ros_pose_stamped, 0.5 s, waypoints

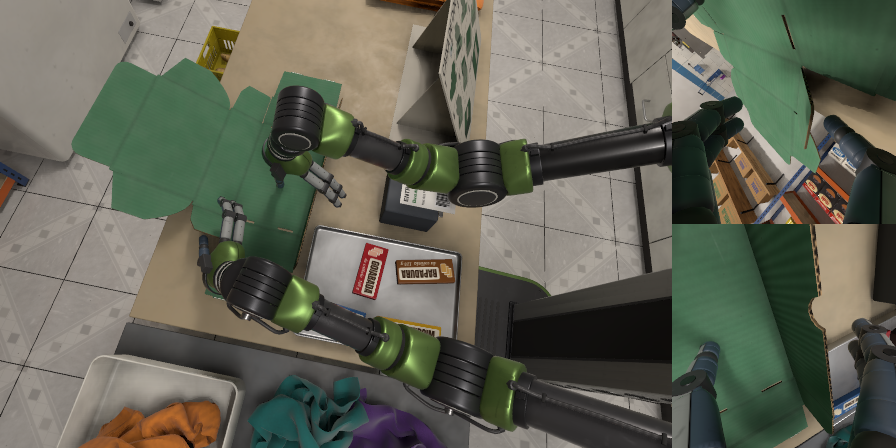R 689 -107 43, -34 6 -94, -92 15 35, 126, tips 0 -76 145, 12 74 147, -12 73 146. L 840 23 69, 54 -73 -43, 41 67 -61, 82, tips 0 50 146, 12 -49 147, -12 -49 147. Base. Camera 590 201 727, 3 -34 -94, -97 -24 5
right_pose: {position: {x: 0.6891, y: -0.1066, z: 0.0434}, orientation: {x: 0.636, y: -0.751, z: -0.137, w: 0.113}}
right_gripper: {position: 0.1261}
right_thumb: {thumb_x: 0.0000, thumb_y: -0.0757, thumb_z: 0.1454}
right_index: {index_x: 0.0115, index_y: 0.0740, index_z: 0.1466}
right_middle: {middle_x: -0.0115, middle_y: 0.0735, middle_z: 0.1463}
left_pose: {position: {x: 0.8396, y: 0.0226, z: 0.0692}, orientation: {x: 0.078, y: 0.843, z: -0.397, w: 0.355}}
left_gripper: {position: 0.0818}
left_thumb: {thumb_x: 0.0000, thumb_y: 0.0500, thumb_z: 0.1460}
left_index: {index_x: 0.0115, index_y: -0.0489, index_z: 0.1469}
left_middle: {middle_x: -0.0115, middle_y: -0.0489, middle_z: 0.1469}
base: {forward: 0.0000, left: 0.0000, turn_left: 0.000}

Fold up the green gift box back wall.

right_pose: {position: {x: 0.6828, y: -0.1080, z: 0.0280}, orientation: {x: 0.628, y: -0.747, z: -0.166, w: 0.142}}
right_gripper: {position: 0.1169}
right_thumb: {thumb_x: 0.0000, thumb_y: -0.0654, thumb_z: 0.1489}
right_index: {index_x: 0.0115, index_y: 0.0739, index_z: 0.1467}
right_middle: {middle_x: -0.0115, middle_y: 0.0738, middle_z: 0.1461}
left_pose: {position: {x: 0.8552, y: 0.0212, z: 0.0632}, orientation: {x: 0.001, y: 0.814, z: -0.502, w: 0.292}}
left_gripper: {position: 0.0831}
left_thumb: {thumb_x: 0.0000, thumb_y: 0.0510, thumb_z: 0.1459}
left_index: {index_x: 0.0115, index_y: -0.0498, index_z: 0.1468}
left_middle: {middle_x: -0.0115, middle_y: -0.0498, middle_z: 0.1468}
base: {forward: 0.0000, left: 0.0001, turn_left: 0.001}
